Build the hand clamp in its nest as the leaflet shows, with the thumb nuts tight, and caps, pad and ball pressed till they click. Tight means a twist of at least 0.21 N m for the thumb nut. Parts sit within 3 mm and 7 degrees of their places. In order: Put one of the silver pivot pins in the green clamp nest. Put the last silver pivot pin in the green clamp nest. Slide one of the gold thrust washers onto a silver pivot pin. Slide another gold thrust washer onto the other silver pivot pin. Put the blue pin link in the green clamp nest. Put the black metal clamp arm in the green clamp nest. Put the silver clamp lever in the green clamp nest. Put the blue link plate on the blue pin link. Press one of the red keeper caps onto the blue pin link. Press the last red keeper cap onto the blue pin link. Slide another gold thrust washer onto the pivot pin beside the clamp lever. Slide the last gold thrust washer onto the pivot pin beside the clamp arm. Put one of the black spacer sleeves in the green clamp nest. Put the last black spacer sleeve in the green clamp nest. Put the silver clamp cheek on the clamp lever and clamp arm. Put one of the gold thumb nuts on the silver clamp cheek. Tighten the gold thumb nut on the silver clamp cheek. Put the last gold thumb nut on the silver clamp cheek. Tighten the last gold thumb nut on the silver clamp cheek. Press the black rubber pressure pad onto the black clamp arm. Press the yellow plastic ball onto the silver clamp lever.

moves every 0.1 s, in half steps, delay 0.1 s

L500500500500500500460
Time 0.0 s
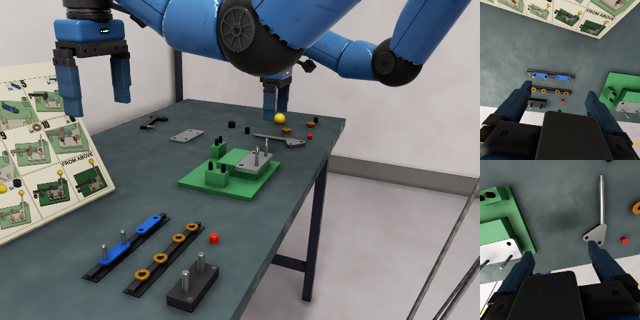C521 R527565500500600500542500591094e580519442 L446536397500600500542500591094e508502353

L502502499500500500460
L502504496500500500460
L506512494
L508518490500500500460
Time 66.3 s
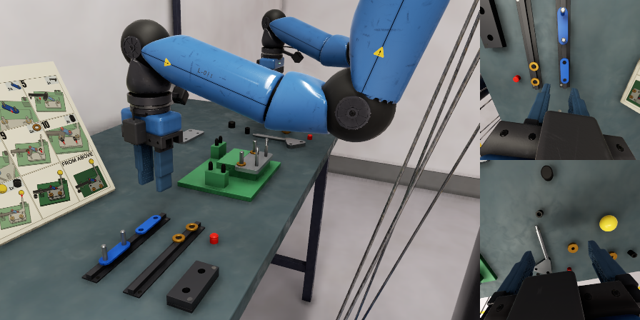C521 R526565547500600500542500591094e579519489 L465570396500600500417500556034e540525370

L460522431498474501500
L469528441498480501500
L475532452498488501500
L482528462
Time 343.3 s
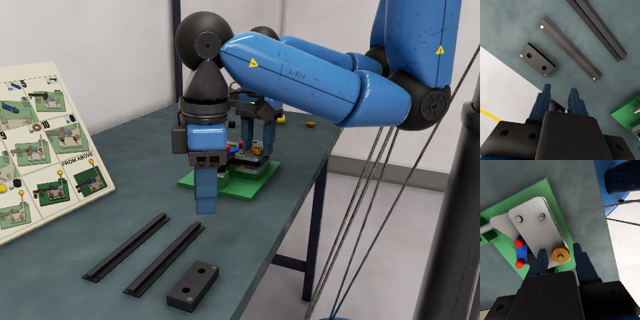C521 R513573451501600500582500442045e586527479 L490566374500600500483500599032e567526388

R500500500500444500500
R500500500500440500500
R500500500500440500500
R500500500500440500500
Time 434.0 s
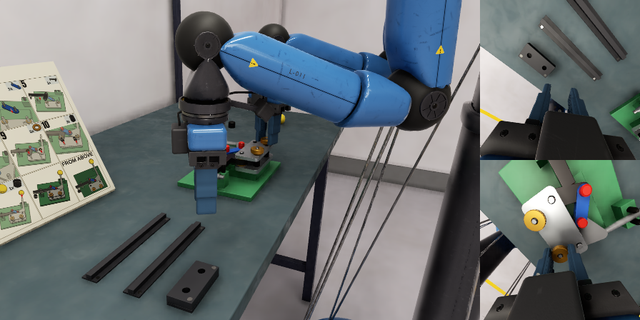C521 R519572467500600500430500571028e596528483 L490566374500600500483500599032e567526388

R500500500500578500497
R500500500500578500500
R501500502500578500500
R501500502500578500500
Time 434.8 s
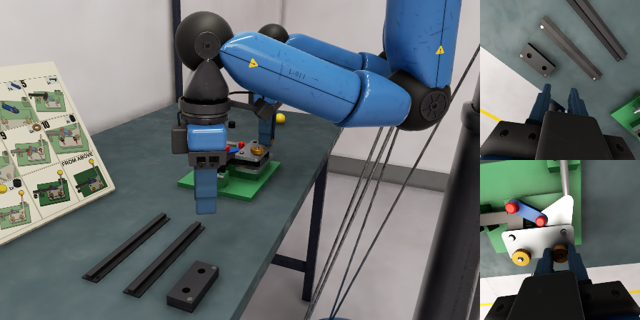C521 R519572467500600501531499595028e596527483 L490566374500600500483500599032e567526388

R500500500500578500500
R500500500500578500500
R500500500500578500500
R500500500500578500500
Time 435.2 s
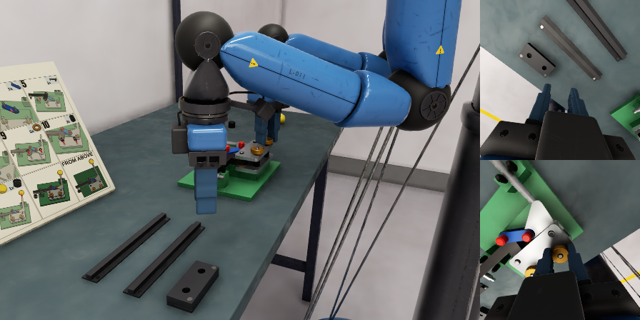C521 R519572467500600500583499555028e596527483 L490566374500600500483500599032e567526388

R500500500500578500500
R500500500500578500500
R500500500500578500500
R500500500500578500500
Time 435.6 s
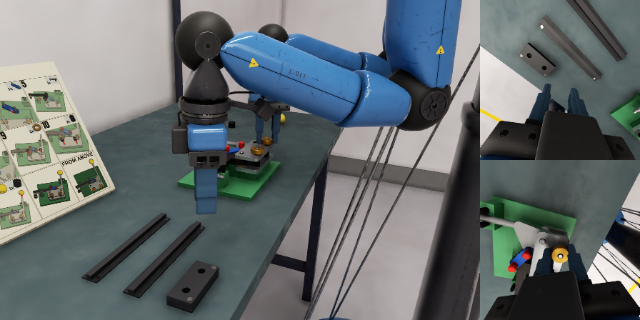C521 R519572467501600500600499499028e596527483 L490566374500600500483500599032e567526388

R500500500500578500500
R500500500500578500500
R500500500500562500500
R500500500500532500500
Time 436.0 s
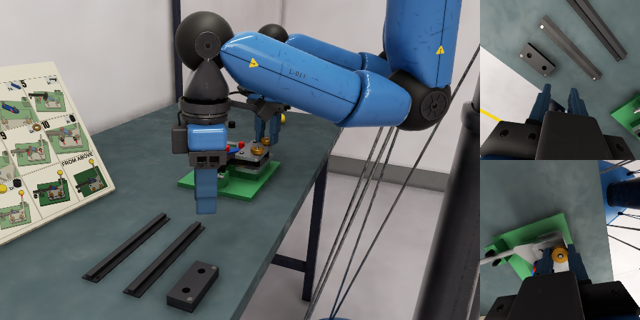C521 R519572467501600500582499443028e596527483 L490566374500600500483500599032e567526388

hold
hold
R500500500500500500515
hold
hold
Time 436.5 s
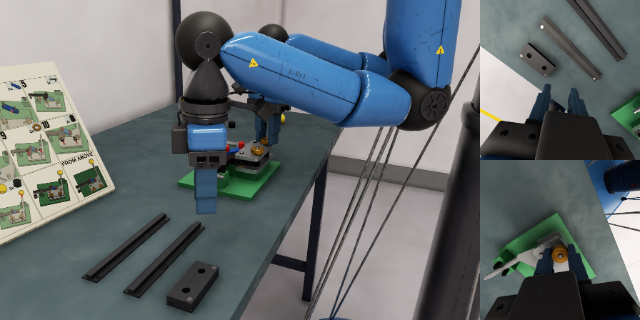C521 R519572467500600500573499431028e596527483 L490566374500600500483500599032e567526388

hold
hold
hold
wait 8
R500500500500488500500
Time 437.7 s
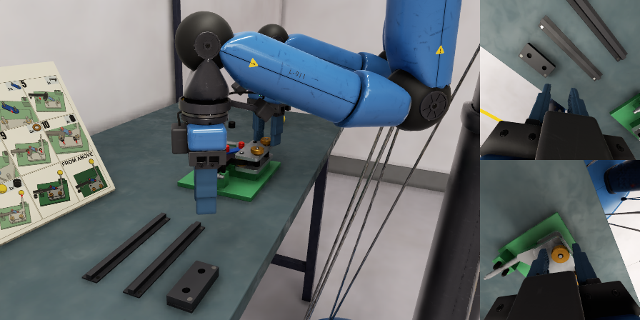C521 R519572467501600500573499432043e596528483 L490566374500600500483500599032e567526388

R500500500500464500500
R500498500500446500500
R500498500500440500500
R500500500500440500500
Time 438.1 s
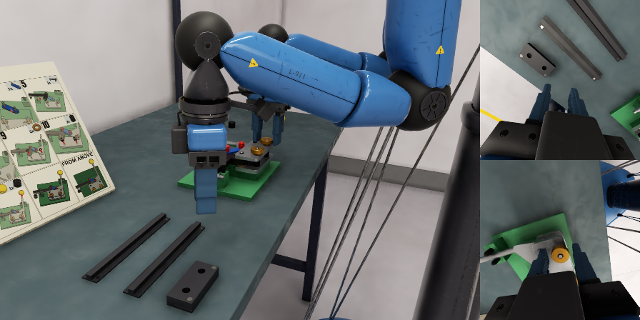C521 R519572467501600500590499456043e596528483 L490566374500600500483500599032e567526388

R500500500500440500500
R500500500500440500500
R502500499500440500500
R502500499500440500500
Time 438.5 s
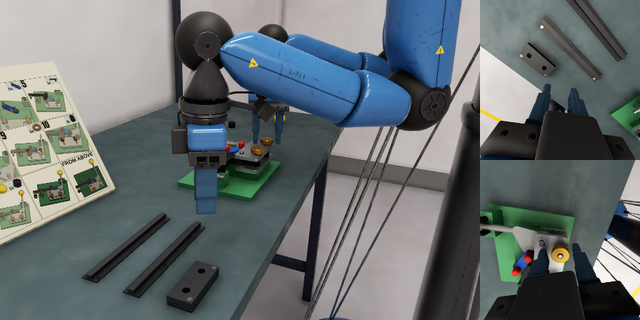C521 R519572467501600500600499501043e596527483 L490566374500600500483500599032e567526388

R500498500500440500500
R500498500500440500500
R500500500500438500500
R500500500500438500500
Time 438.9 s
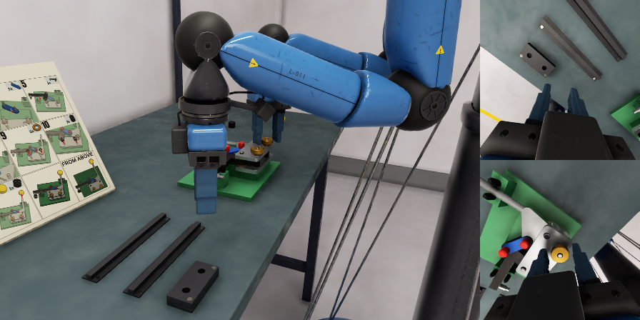C521 R519572467500600500589500546043e596528483 L490566374500600500483500599032e567526388

R500500500500440500500
R500500500500440500500
R500500500500440500500
R500500500500440500500
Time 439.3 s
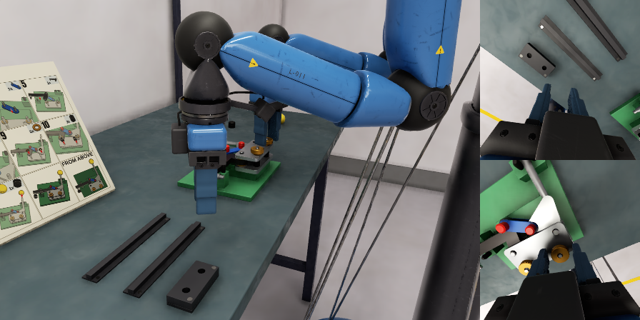C521 R519572467500600500559500581043e596528483 L490566374500600500483500599032e567526388

R498500501500440500500
R500500500500440500500
R500498500500440500500
R500498500500440500500
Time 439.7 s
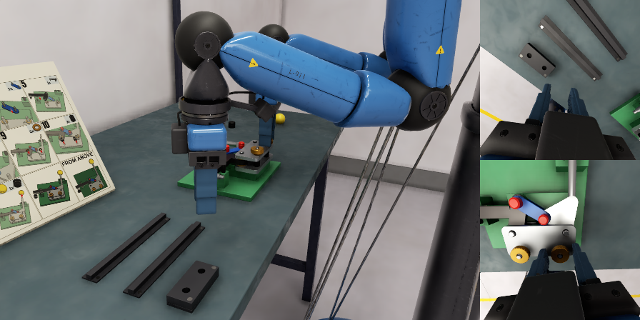C521 R519572467500600500516500599043e596528483 L490566374500600500483500599032e567526388

R500500500500440500500
R500500500500440500500
R500500500500440500500
R500500500500440500500
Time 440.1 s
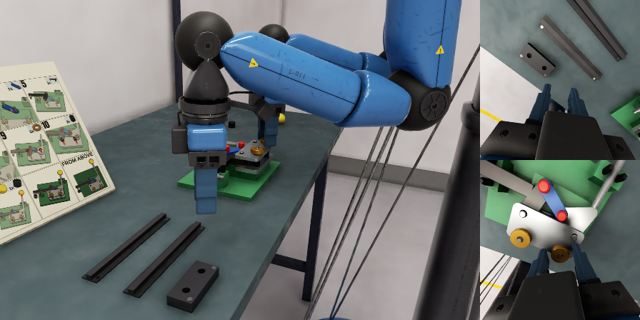C521 R519572467500600500470500595043e596528483 L490566374500600500483500599032e567526388

R502500499500440500500
R502500499500440500500
R500498500500452500500
R500498500500476500500
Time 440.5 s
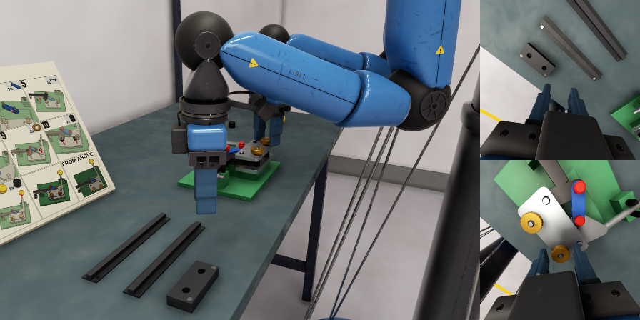C521 R519572467500600500432500573043e597528483 L490566374500600500483500599032e567526388

hold
R500500500
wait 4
R500500500500500500497
R500500500500498500497
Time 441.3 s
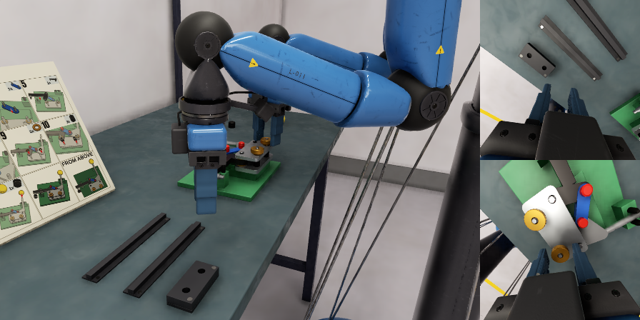C521 R519572467500600500427500569043e596528483 L490566374500600500483500599032e567526388

hold
hold
R500500500501502502497
R500500500501502502497
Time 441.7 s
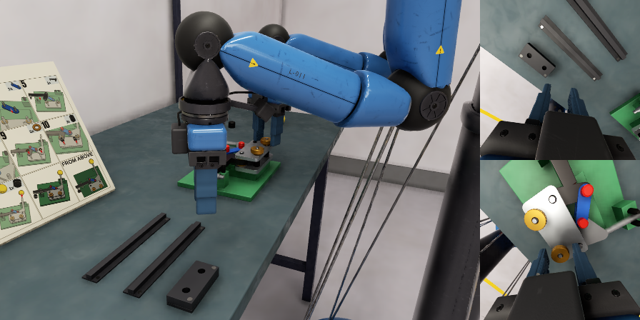C521 R519572467499600500427500568043e596528483 L490566374500600500483500599032e567526388

R500498500500500500500
R500498500500498500497
R500500500500500500500
R500500500500500500497
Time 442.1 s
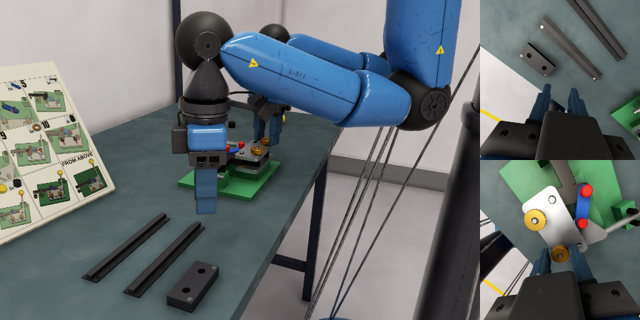C521 R519572467499600500427499568037e597528483 L490566374500600500483500599032e567526388

hold
R500500500500500500497
hold
R500500500500500500497
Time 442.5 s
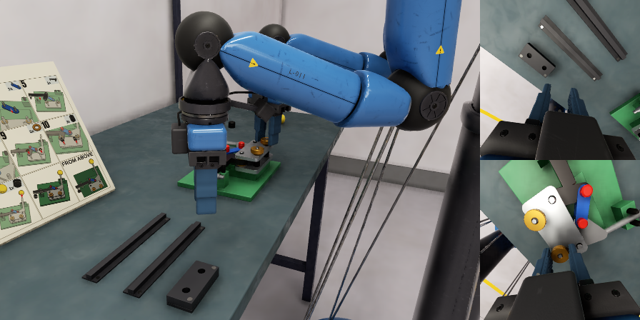C521 R519572467499600500427499568031e597528483 L490566374500600500483500599032e567526388

hold
R501500502500500500497
hold
R501500502500500500497
R500500500500500500497
R500500500500500500497
R500500500500500500497
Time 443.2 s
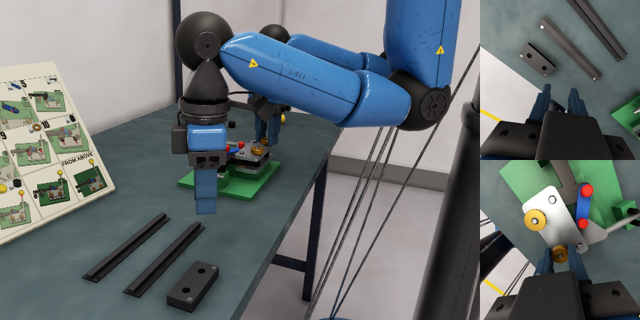C521 R519572467499600500427499568028e597528483 L490566374500600500483500599032e567526388

R500500500500500500497
R500500500500500500497
R500500500500500500497
R500500500500500500497
R500500500500500500497
R500500500500500500497
R500500500500500500497
R500500500500500500497
R500500500500500500497
R500500500500500500497
R500500500500500500497
R500500500500500500497
R500500500500500500497
R500500500500500500497
hold
R500500500500500500497
hold
R500500500500516500497
R500500500500546500500
R500500500500570500497
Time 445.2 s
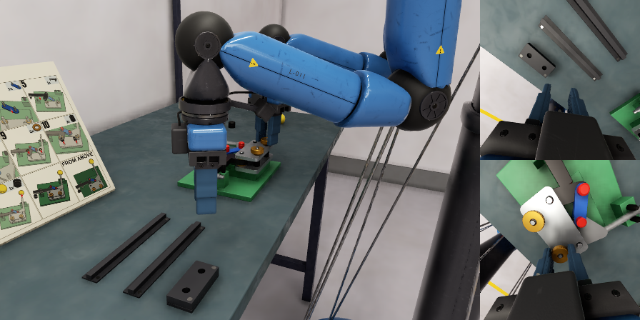C521 R519572467499600500434499575028e597528483 L490566374500600500483500599032e567526388

R500500500500578500500
R501500502500578500500
R501500502500578500500
R500500500500578500500
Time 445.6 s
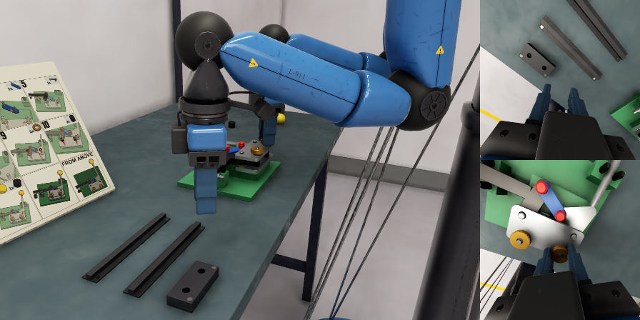C521 R519572467499600501487499599028e596528483 L490566374500600500483500599032e567526388

R500500500500578500500
R500500500500578500500
R500500500500578500500
R500500500500578500500
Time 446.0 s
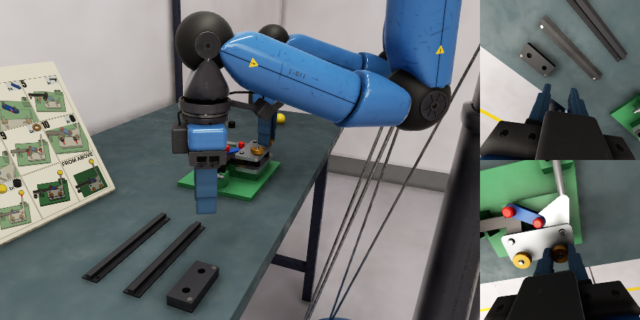C521 R519572467500600501545499589028e596528483 L490566374500600500483500599032e567526388

R500500500500578500500
R500500500500578500500
R500500500500578500497
R500500500500578500500
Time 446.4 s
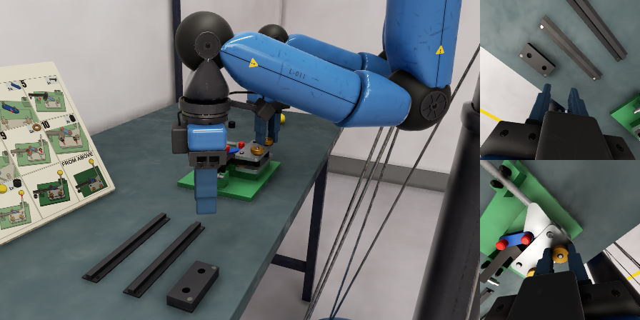C521 R519573467500600501587499548028e596527483 L490566374500600500483500599032e567526388

R500500500500578500500
R500500500500578500497
R500500500500578500497
R500500500500578500497
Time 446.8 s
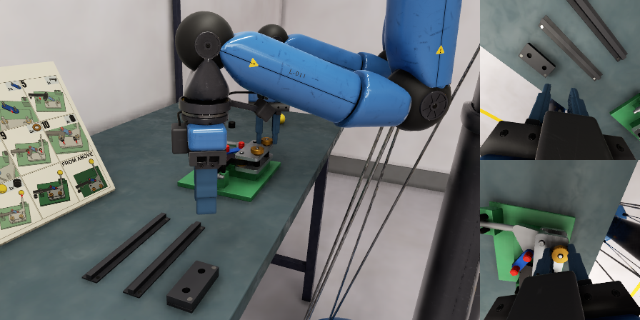C521 R519573467501600500600499491028e596527483 L490566374500600500483500599032e567526388

R500500500500578500497
R500500500500578500500
R500500500500562500500
R500500500500532500497
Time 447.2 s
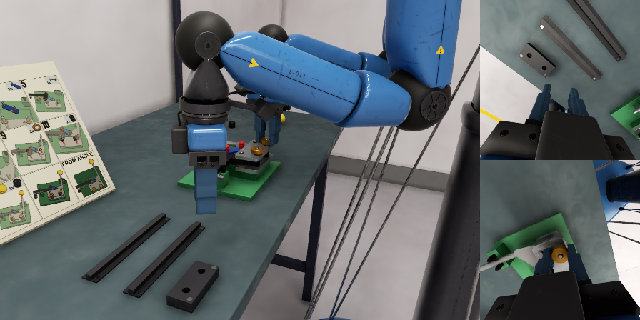C521 R519573467501600500582499442028e596527483 L490566374500600500483500599032e567526388

R500500500500508500497
R500500500500500500497
R500500500500500500497
R500500500500500500497
R500500500500500500515
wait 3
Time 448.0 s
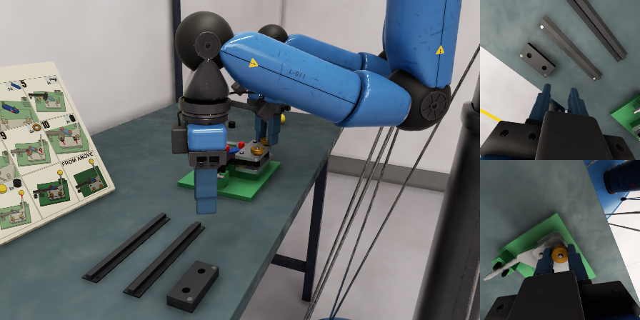C521 R519573467501600500573499431028e596527483 L490566374500600500483500599032e567526388

hold
hold
hold
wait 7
R500500500500488500500
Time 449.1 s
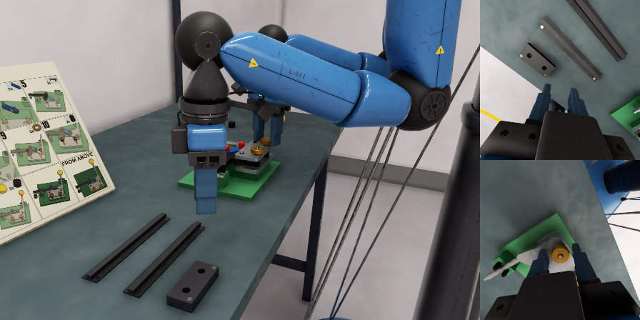C521 R519573467501600500573499431043e596527483 L490566374500600500483500599032e567526388

R500500500500464500500
R500498500500446500500
R500498500500440500500
R500500500500440500500
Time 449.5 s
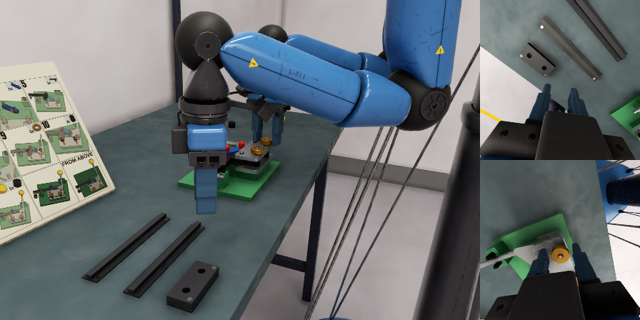C521 R519573467501600500587499451043e596527483 L490566374500600500483500599032e567526388

R500500500500440500500
R502500499500440500500
R502500499500440500500
R500500500500438500500
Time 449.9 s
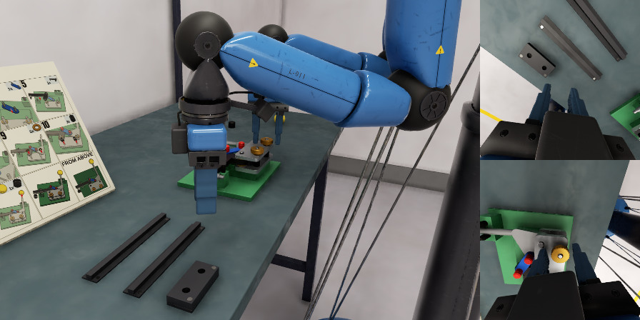C521 R519573467501600500600499495043e596527483 L490566374500600500483500599032e567526388

R500498500500438500500
R500498500500440500500
R500500500500440500500
R500500500500440500500
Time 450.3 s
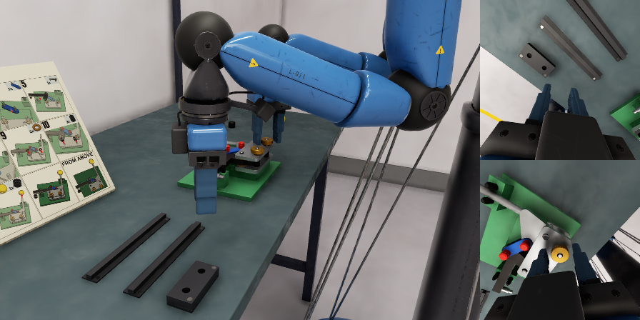C521 R519572467500600501591499541043e596527483 L490566374500600500483500599032e567526388

R500500500500440500500
R500500500500440500500
R500500500500440500500
R500500500500440500500
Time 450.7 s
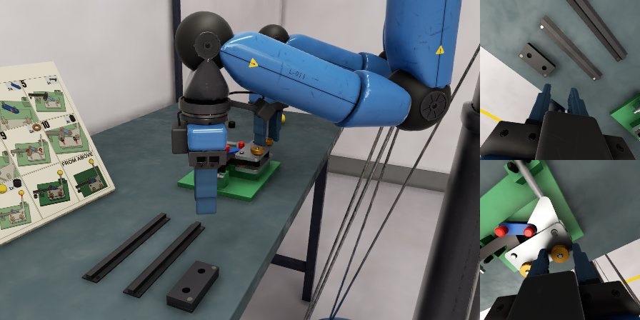C521 R519573467500600501564499577043e596528483 L490566374500600500483500599032e567526388

R500500500500440500500
R500500500500440500500
R498498501500440500500
R498498501500440500500
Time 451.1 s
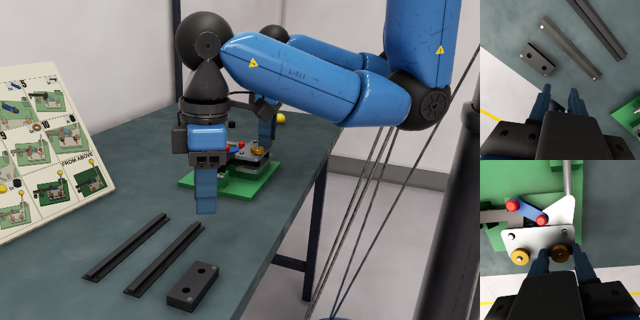C521 R519573467500600501522499597043e596528483 L490566374500600500483500599032e567526388

R500500500500440500500
R502500499500440500500
R502500499500440500500
R500500500500440500500
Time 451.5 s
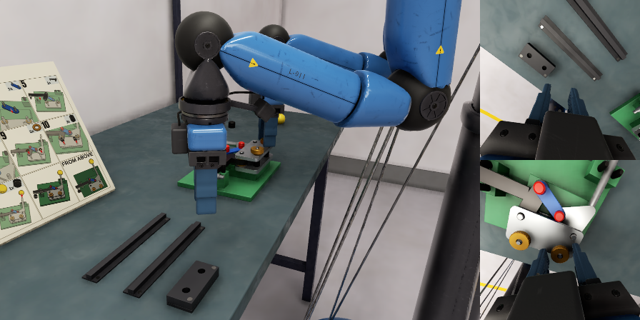C521 R519573467499600500476499597043e597528483 L490566374500600500483500599032e567526388

R500500500500440500500
R500498500500440500500
R500498500500450500500
R500500500
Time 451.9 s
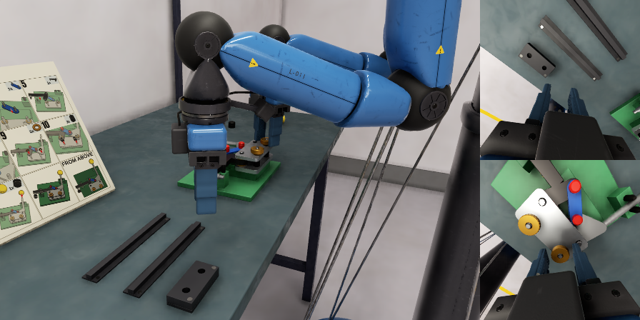C521 R519573467499600500435499576043e597528483 L490566374500600500483500599032e567526388

R500500500500494500500
hold
hold
hold
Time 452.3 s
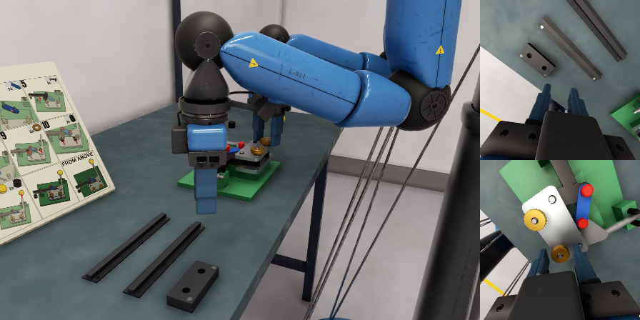C521 R519573467499600500427499568043e597528483 L490566374500600500483500599032e567526388

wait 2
R500500500500500500497
R500500500500500500497
hold
R500500500500500500497
R500500500500500500497
hold
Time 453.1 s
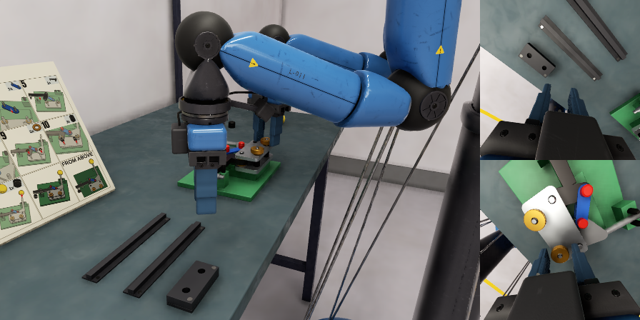C521 R519573467499600500427499568040e597528483 L490566374500600500483500599032e567526388

R500498500500500500497
hold
R500500500500500500497
hold
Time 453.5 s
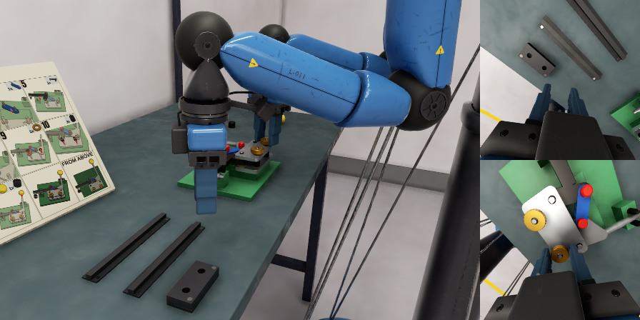C521 R519572467499600500427499568034e597528483 L490566374500600500483500599032e567526388

R501500502500500500497
hold
R500500500501500502497
hold
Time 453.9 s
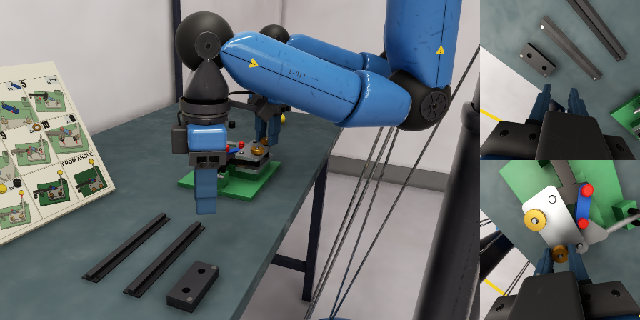C521 R519573467499600500427500568028e597528483 L490566374500600500483500599032e567526388

R500500500500500500497
R500500500500500500497
R500500500500500500497
R500500500500500500497
R500500500500500500497
R500500500500500500497
R500500500500500500497
R500500500500500500497
R500500500500500500497
R500500500500500500497
R500500500500500500497
R500500500500500500497
R500500500500500500497
R500500500500500500497
R500500500500500500497
R500500500500500500497
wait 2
R500500500500516500497
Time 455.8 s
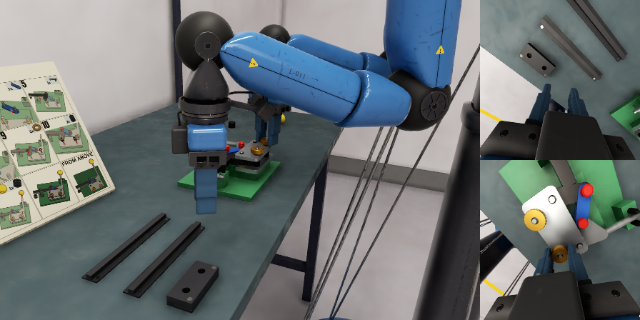C521 R519573467499600500427499568028e597528483 L490566374500600500483500599032e567526388

R500500500500546500500
R500500500500570500500
R500500500500578500500
R500500500500578500500
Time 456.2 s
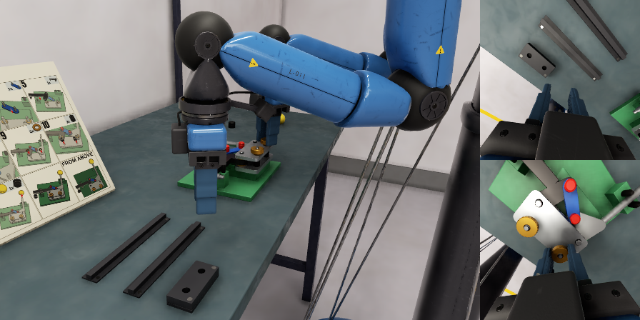C521 R519573467499600500452499588028e597528483 L490566374500600500483500599032e567526388

R500500500500578500500
R500500500500578500500
R500500500500578500500
R500500500500578500500
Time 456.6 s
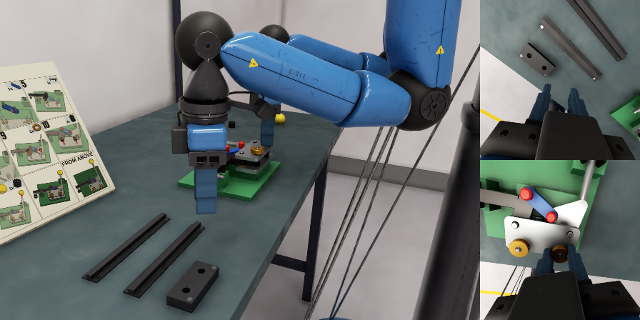C521 R519573467499600501509499600028e596528483 L490566374500600500483500599032e567526388

R500500500500578500500
R500500500500578500497
R500500500500578500497
R500500500500578500497
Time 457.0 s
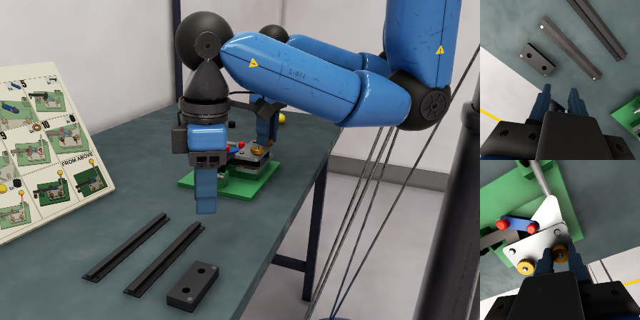C521 R519573467500600501564499577028e596528483 L490566374500600500483500599032e567526388

R500500500500578500497
R500500500500578500497
R500500500500578500497
R500500500500578500497
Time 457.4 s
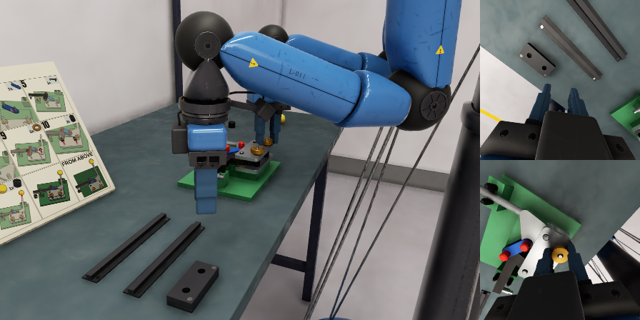C521 R519573467501600501596499528028e596527483 L490566374500600500483500599032e567526388

R500500500500578500500
R500500500500578500500
R500500500500578500497
R500500500500578500497
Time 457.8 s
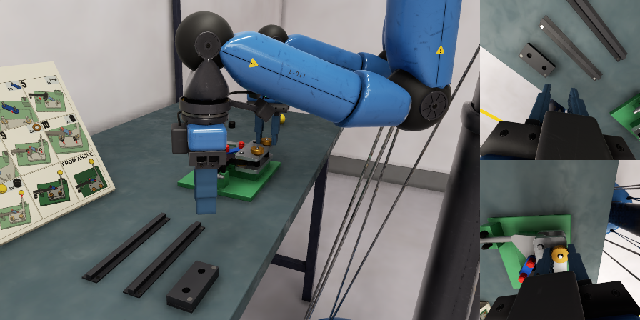C521 R519573467501600500595499469028e596527483 L490566374500600500483500599032e567526388

R500500500500562500497
R500500500500532500497
R500500500500508500497
R500500500500500500497
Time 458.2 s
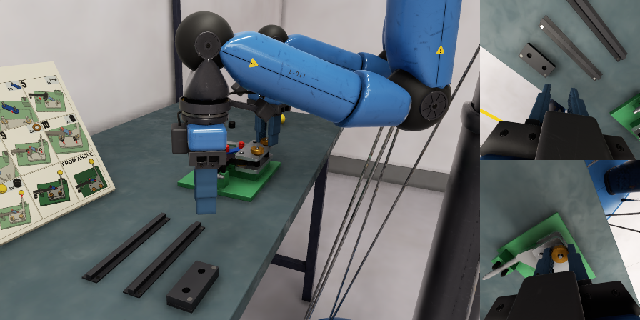C521 R519573467501600500573499431028e596527483 L490566374500600500483500599032e567526388

R500500500500500500497
R500500500500500500497
R500500500500500500515
hold
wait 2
